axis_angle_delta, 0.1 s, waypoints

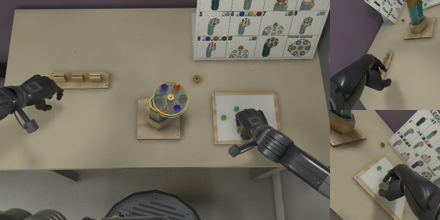R 468 -189 30, -1 -2 -100, 87 50 -1, 14, tips 15 27 125, 15 67 125, 6 44 74, -10 41 66, -21 39 60. L 379 385 129, 0 1 -100, -90 44 1, 13, tips 15 -27 125, 15 -67 125, 7 -44 74, -10 -40 66, -21 -39 60. Base. Camera 139 -16 1091, 30 7 -95, 25 -97 1

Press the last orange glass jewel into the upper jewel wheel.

right position: -0.1 0.0 -0.3; rotation: -0.08 -0.80 0.59 0.1; gripper: 1.4; thumb: 0.0 0.0 0.0; index: 0.0 0.0 0.0; middle: 0.0 0.0 0.0; ring: 0.0 0.0 0.0; little: 0.0 0.0 0.1
left position: 0.0 0.0 0.0; rotation: 0.32 -0.27 -0.91 0.7; gripper: 1.3; thumb: 0.0 0.0 -0.1; index: 0.0 0.1 0.0; middle: 0.0 0.0 0.0; ring: 0.0 0.0 0.0; little: -0.1 -0.1 -0.1
base: 0.0 0.0 0.0
